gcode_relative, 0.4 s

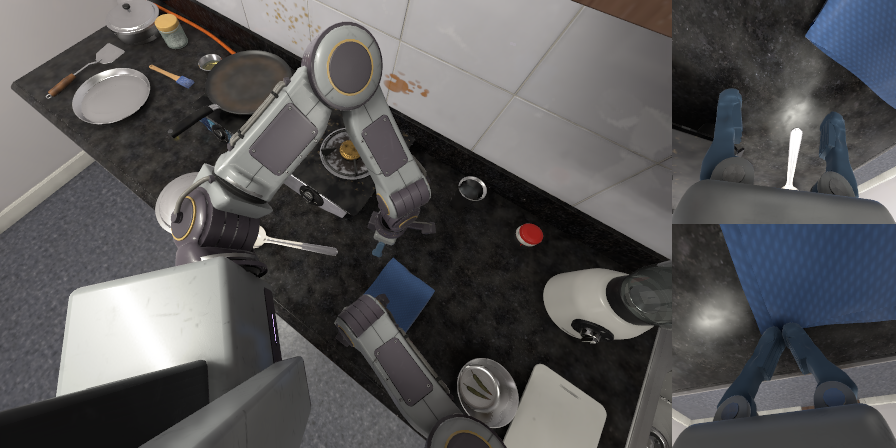R 210 47 26, 0 0 -100, 64 -77 0, 0. L 337 230 107, 0 0 -100, -58 -81 0, 71. Base. Camera 173 54 737, 8 35 -93, 97 -23 0

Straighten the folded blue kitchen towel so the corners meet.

T1 G91 G1 X26.9 Y-30.3 Z47.4 A-0.3 B0.1 C0.1 S45.7
